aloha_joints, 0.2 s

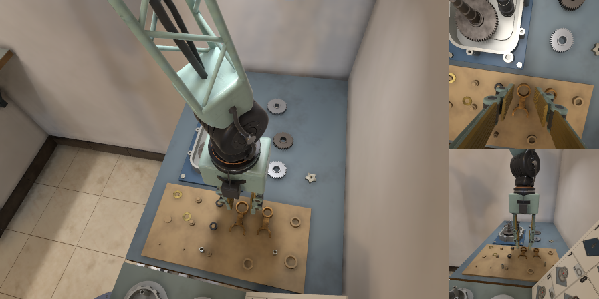R joints 44 40 126 0 15 -44, 473 -425 53, 0 0 -100, 0 -100 0, 47. Torso joints 155. Camera 213 -510 733, 50 20 -84, 23 -97 -10
[0.764, 0.692, 2.191, -0.002, 0.257, -0.763, 0.27, 0.155]

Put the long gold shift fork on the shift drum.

[0.764, 0.703, 2.192, -0.002, 0.244, -0.763, 0.28, 0.155]
